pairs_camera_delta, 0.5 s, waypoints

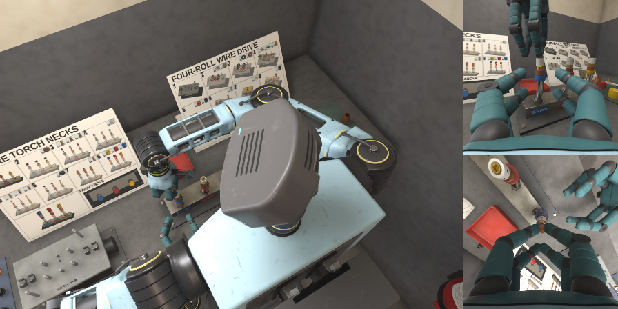R -183 100 990, 2 50 86, -13 86 -50, 2, tips 18 -7 130, 19 12 131, -19 4 130, -19 -5 130. L -153 193 1001, -11 -95 30, 99 -11 4, 42, tips 19 29 131, 19 -30 132, -19 -29 131, -19 29 131. Base. Camera 1079, -2 -50 -86

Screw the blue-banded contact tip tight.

R: position x=+4 y=-8 z=+4 rotation rx=+0.7 ry=+12.4 rz=+21.2 grip=-2 thumb thumb_x=+1 thumb_y=+20 thumb_z=-11 index index_x=-2 index_y=-32 index_z=-21 middle middle_x=+0 middle_y=-30 middle_z=-21 ring ring_x=+0 ring_y=+30 ring_z=-21 | L: position x=+0 y=+0 z=+0 grip=-1 thumb thumb_x=+0 thumb_y=+0 thumb_z=+0 index index_x=+0 index_y=+0 index_z=+0 middle middle_x=+0 middle_y=+0 middle_z=+0 ring ring_x=+0 ring_y=+0 ring_z=+0 | base forward=+0 left=+0 turn_left=+0.0
